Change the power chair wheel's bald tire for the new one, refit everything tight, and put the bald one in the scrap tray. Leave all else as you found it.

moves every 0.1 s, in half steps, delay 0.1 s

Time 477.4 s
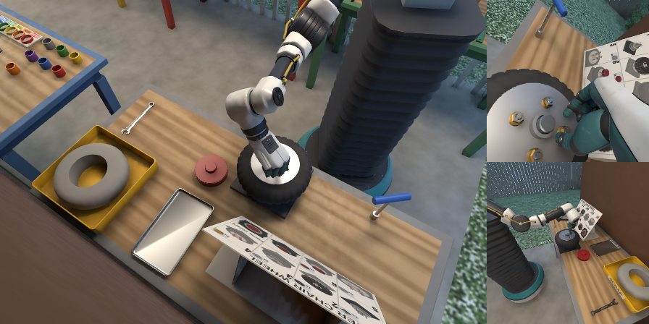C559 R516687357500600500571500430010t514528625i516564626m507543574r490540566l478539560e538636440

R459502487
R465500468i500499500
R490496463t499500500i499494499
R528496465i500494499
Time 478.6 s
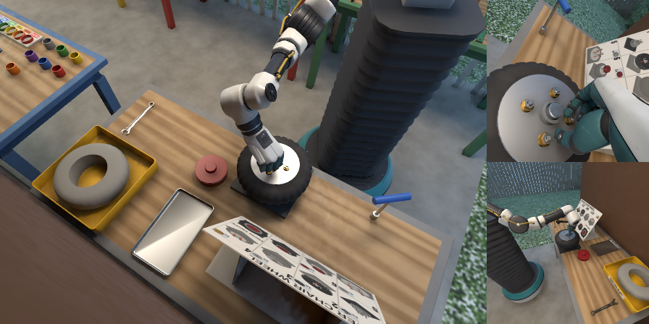C559 R512688358501600500572499430010t516529625i517566626m506543574r490540566l478539560e538631434

R505500454i499495499
R533500473
R540496506
R540494535
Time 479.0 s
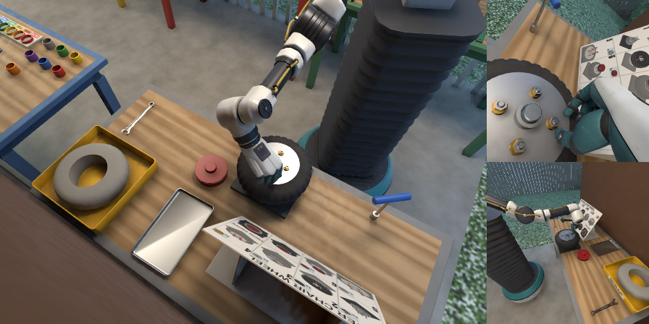C559 R514688351500600500571500430010t511529624i516565625m506543574r490540566l478539560e541631430

R520494534
R492496517t510504500
R478496502t506505499
Rt501501500
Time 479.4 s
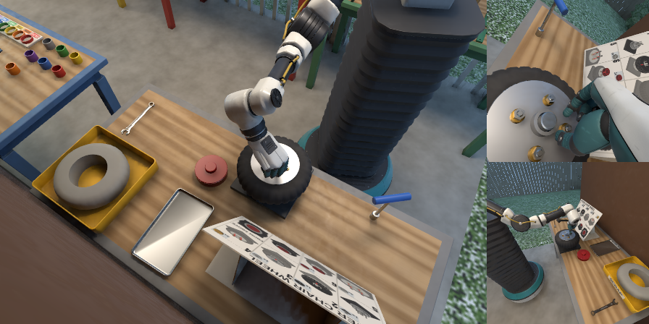C559 R514688355500600500571500430010t515529624i516564625m506543574r490540566l478539560e540633434

R498498500
hold
Rt499500500
R504478504
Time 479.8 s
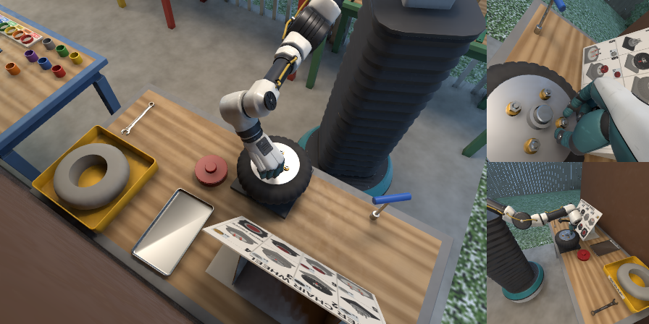C559 R513688355500600500571500430009t516529624i516564625m506543574r490540566l478539560e540633434

R504454502
R518438498500502498500
R543436493502506496500
R570452486503510494500
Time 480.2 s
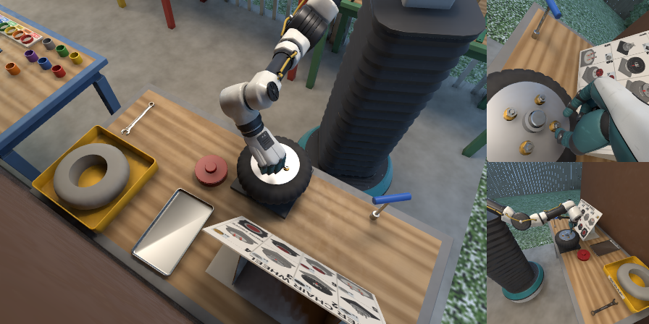C559 R515679354501600500570499429009t515530624i516564625m506543574r490540566l478539560e539634437

R591474482505514492500
R601492479505516491500
R603496475505516489500
R603498475505516489500
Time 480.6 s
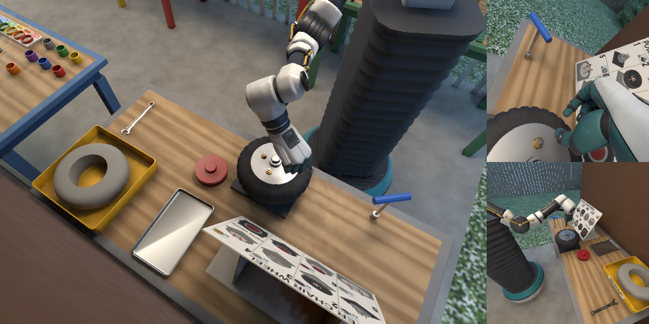C559 R535674350507600503562498422009t515530624i516564625m506543574r490540566l478539560e547641437

R603496475503514490500
R603496477503514490500
R603494479505516491500
R603494475505516491500
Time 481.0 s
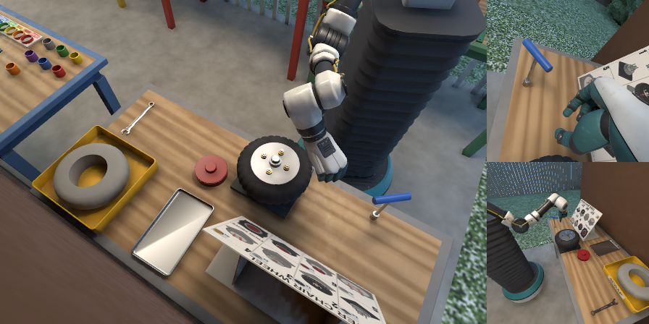C559 R557674344515599505553496415009t515530624i516564625m506543574r490540566l478539560e562647433

R600496471505516491500
R598496469503516490500
R596496472503514490500
R597494475505514491500
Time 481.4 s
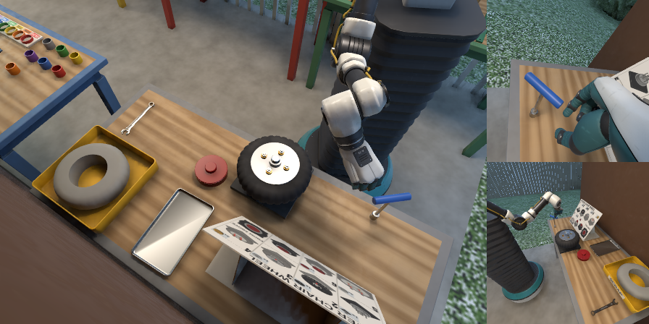C559 R581674337524597507541496409009t515530624i516564625m506543574r490540566l478539560e579649429

R602492473505516492500
R579492481503512494500
R537494494
R506496501
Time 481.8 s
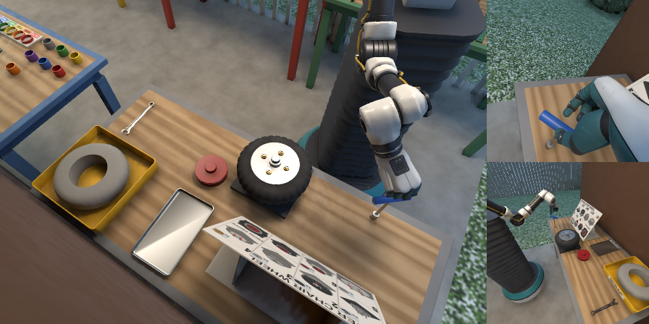C559 R597673333529595507533497406009t515530624i516564625m506543574r490540566l478539560e592648426

hold
hold
hold
hold
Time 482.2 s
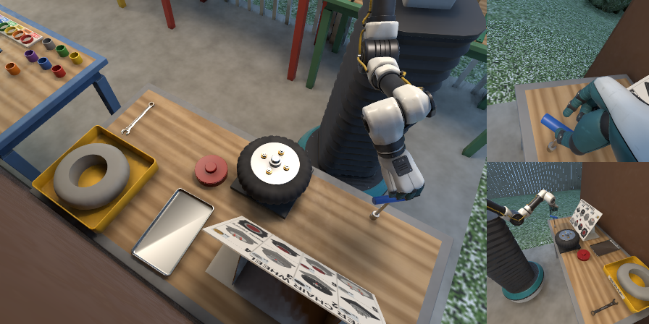C559 R596673333529595507533497406009t515530624i516564625m506543574r490540566l478539560e592648426

R506498501
hold
hold
hold
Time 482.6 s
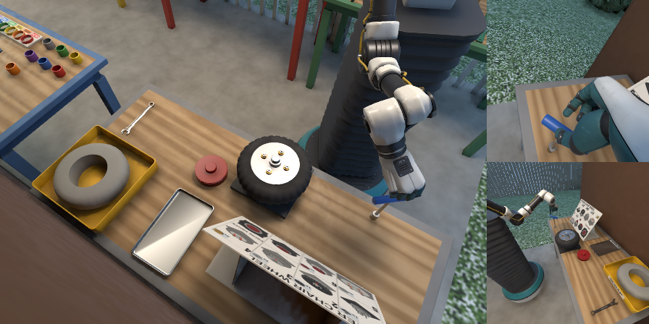C559 R597673333529595507533497406009t515530624i516564625m506543574r490540566l478539560e592648426

Rt500498500i499503501m500500501
Rt499489502i500513502m499499511r500500503l501499501
Rt499474502i501524502m498513534r499500526l502497516
Rt500466500i504533499m497543548r497530552l499512540
Rt501469497i503526498m498555538r497558551l493544546
Ri505518496m500546517r498560530l491563528
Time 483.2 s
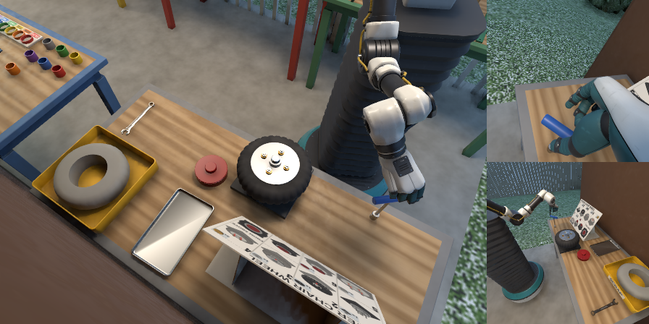C559 R597673333529595507533497406063t515501626i517594627m504566618r489550606l479540588e592648426

Ri503508498m501524502l494551506
Rm500513500r500516498l499526494
Rr500509498l500510495
Ri500497501m499500500r500504499l500503498
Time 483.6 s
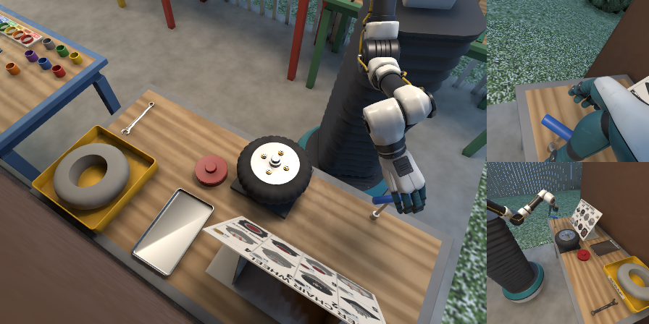C559 R597673333529595507533497406096t515488623i521606624m504605626r487603622l472600605e592648426

R502514502502508500500t500511501i500488501m500489499r500489500l500489504
R504544502502518500500t500515501m500489500r500488500l500489505
R504562502502518500500t500514501i500488500m500488500r500489500l500488503
R502560502t499511500i500489500m500488500r500489500
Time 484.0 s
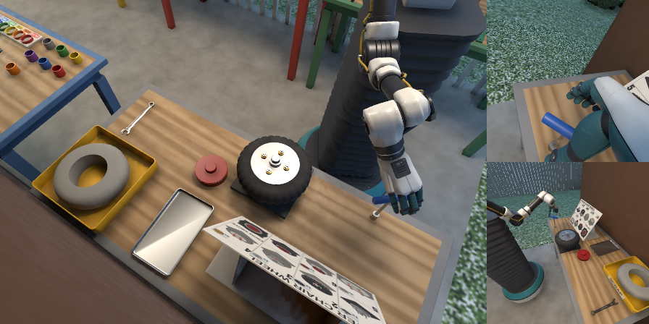C559 R597680333530595506525498403079t516500625i521594625m504595625r487594622l473589609e594650429

R500552502t499512500i500487500m500488500r500488500l500496500
R500550504t500502500i500499500m501500500r500494500l500501500
R502534504t501511499i500496500m500499500r500496500l500498500
R502512504t500503500i500496500m500495500r500497500l500497500
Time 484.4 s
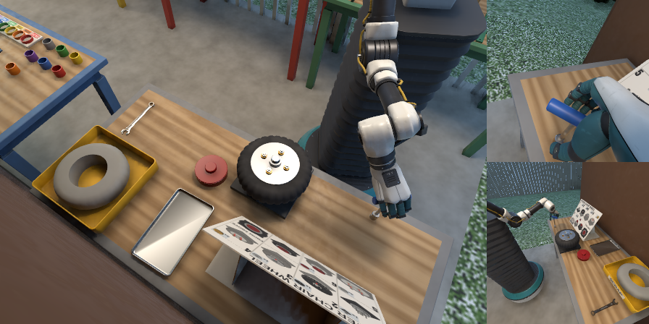C559 R597692333530595506523498403061t515510625i521586625m504587625r487583622l472586609e593651431

Ri500495500m500495500l500496500
Rt499500500i500497500m500495500
Rt501510499i500495500
R502504500t500501500i500499500m500499500
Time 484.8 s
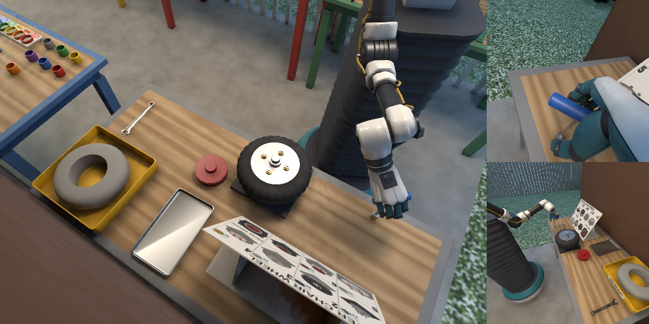C559 R597692333530595505523498403051t515514624i521580625m504581625r487580622l472582609e593651431

R502516500500502500500t501510499i500494500m500496500
R502522502t500495500i500502500m500499500
R502524504
R502516502
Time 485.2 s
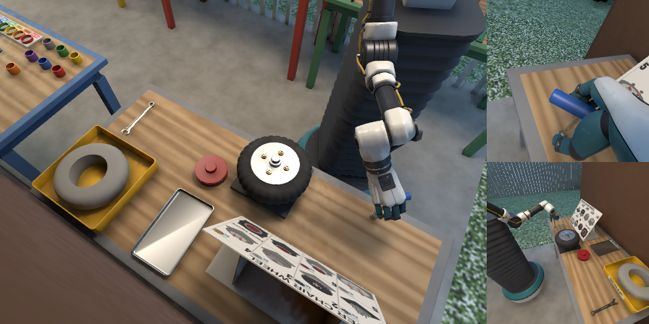C559 R597696333530595505523498403043t515519624i521577626m504578625r487580622l472582609e593652431

Rm500501500
hold
R504496502
Rt500496500m500502500r500499500
Rt500484501i501492501m500514501r500490500l499487501
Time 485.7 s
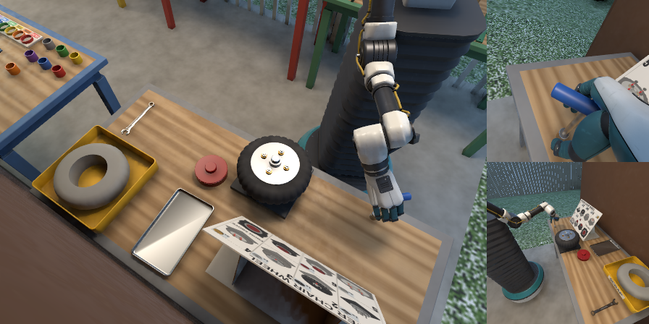C559 R597698333530595505523498403050t515514624i521579625m504580625r487580622l472582609e593652431

Rt501486502i502487499m500515501r499486497
Rt501487501i502485498m500515501r499486497l499487500
Rt500487498i501486497m500515499r500486496l501487499
Rt499488498i499486496m500512499r501487495l502488498
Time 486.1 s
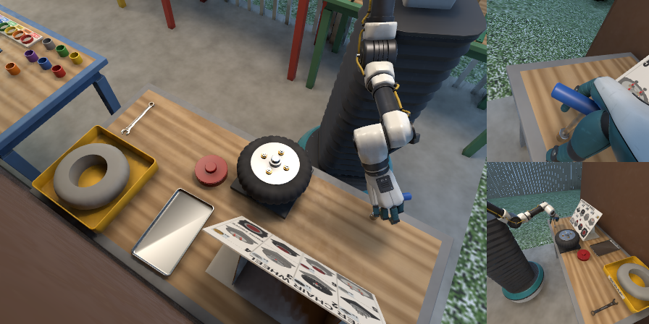C559 R597698333530595505523498403069t516497625i523564624m504598627r486564619l471566610e593652431

Ri499487495r502488495l503488497
Ri498487494r502488494l504489496
Ri498488494r502489493l505490496
Ri498488493r501489493l505490495
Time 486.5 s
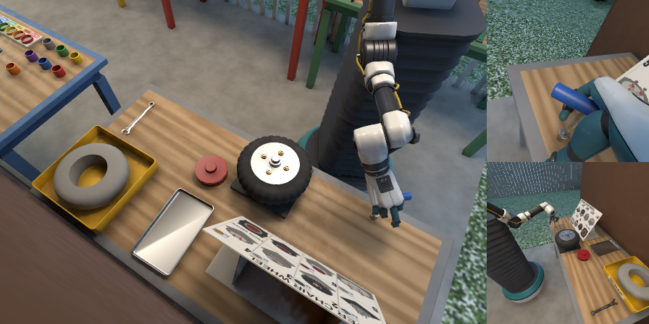C559 R597698333530595505523498403074t515488623i521549618m504606626r489550613l475553606e593652431

Ri499489492r501490492l504490494
Ri499490492r501490491l503490494
Ri499492493r501491491l504491493
Ri499495494r501492491l504492493
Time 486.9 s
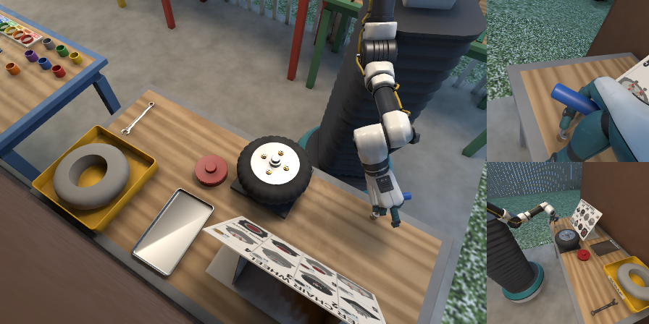C559 R597698333530595505523498403068t515488623i520536609m504606626r490537602l479540600e593652431

Ri500497495r501493490l503492492
Ri500498496r501493490l505493492
Ri500499496r501494490l504494492
Ri500499496r501495489l504497494
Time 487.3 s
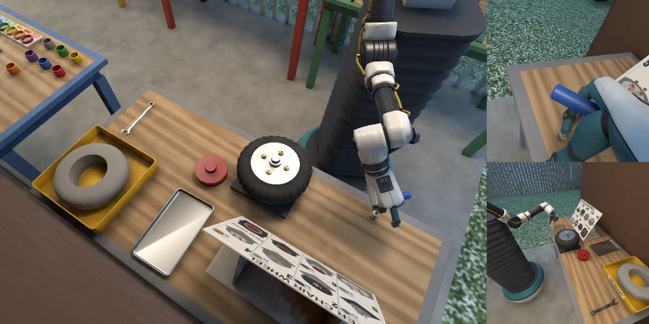C559 R597698333530595505523498403065t515488623i519531603m504606626r491528591l481530590e593652431

Ri500499496r500496491l503499495
R502498502i500499496r500498493l503500496
Ri500499496r500499494l503500496
Ri500499496r500500495l503500496
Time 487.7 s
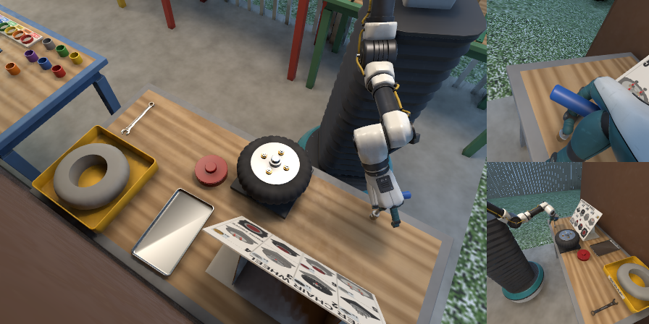C559 R597698333530595505523498403065t515488623i519530596m504606626r492524579l482526581e593652431

R502498500i500500496r500501495l502501496
Ri500500496r499501496l502501497
R500498502i500500496r499501496l502501496
R502500502i500500496r499501496l502501496
Ri500500496r500502496l502501496
